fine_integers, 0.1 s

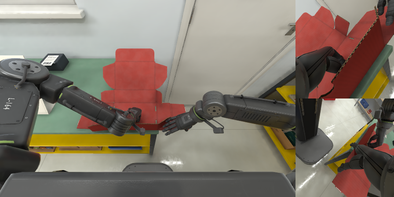R 303 -167 802, 2 -21 -98, -13 97 -21, 81, tips 15 24 105, 23 120 82, 3 130 85, -15 122 81, -32 104 70. L 367 51 773, 1 0 -100, -95 31 -1, 0, tips 12 -42 102, 18 -37 104, 5 -40 104, -10 -42 102, -23 -44 92. Base. Head 0 54. Camera 123 -1 1306, 58 0 -81, 0 -100 0
30315,-16657,80191,-2074,31065,-3280,8060,1507,2418,10520,2258,12011,8157,335,12996,8474,-1525,12211,8148,-3232,10441,6965,36685,5094,77309,-18382,25387,-71,0,1176,-4168,10179,1764,-3695,10356,513,-4050,10355,-1026,-4243,10233,-2271,-4373,9218,0,0,0,-14,9488

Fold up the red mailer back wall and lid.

32915,-15948,81545,-2060,30962,-3678,8060,1467,2445,10519,2257,12022,8145,414,13018,8472,-1521,12202,8159,-3632,10541,6765,36654,5180,76519,-18435,25401,-11,0,1811,-6998,8246,1581,-2132,9408,460,-3155,9869,-1025,-4244,10236,-2263,-4444,9216,18,-21,0,-29,9482
